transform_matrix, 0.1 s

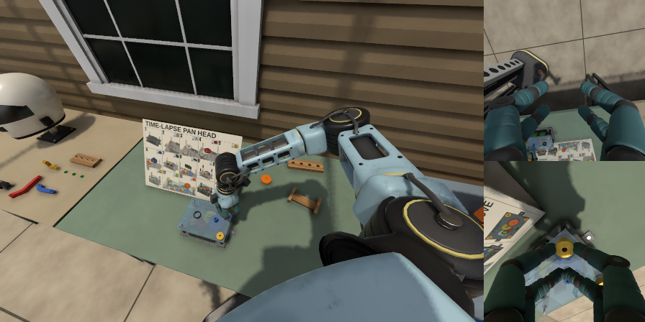R 397 -130 89, -1 11 -99, -100 -6 1, 18, tips 18 -17 130, 19 17 131, -19 6 127, -19 -6 126. L 236 472 371, 0 0 -100, 82 57 0, 40, tips 19 28 131, 19 -28 131, -19 -28 131, -19 27 131. Base. Head -30 48. Camera 120 -38 674, 58 -34 -74, -50 -87 0
right matrix: 0.061 -0.998 -0.014 0.397 -0.992 -0.063 0.112 -0.130 -0.112 0.007 -0.994 0.089; gripper: 0.018; thumb: 0.018 -0.017 0.130; index: 0.019 0.017 0.131; middle: -0.019 0.006 0.127; ring: -0.019 -0.006 0.126
left matrix: -0.573 0.820 0.004 0.236 0.820 0.573 -0.001 0.472 -0.003 0.002 -1.000 0.371; gripper: 0.040; thumb: 0.019 0.028 0.131; index: 0.019 -0.028 0.131; middle: -0.019 -0.028 0.131; ring: -0.019 0.027 0.131
base: 0.000 0.000 0.000
head: -0.524 0.838

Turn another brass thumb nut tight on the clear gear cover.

right matrix: -0.554 -0.830 0.062 0.408 -0.825 0.558 0.090 -0.133 -0.109 -0.001 -0.994 0.089; gripper: 0.003; thumb: 0.019 -0.006 0.126; index: 0.019 -0.002 0.123; middle: -0.019 -0.001 0.124; ring: -0.019 0.000 0.124
left matrix: -0.573 0.820 0.002 0.236 0.820 0.573 -0.002 0.472 -0.003 0.001 -1.000 0.371; ring: -0.019 0.029 0.131
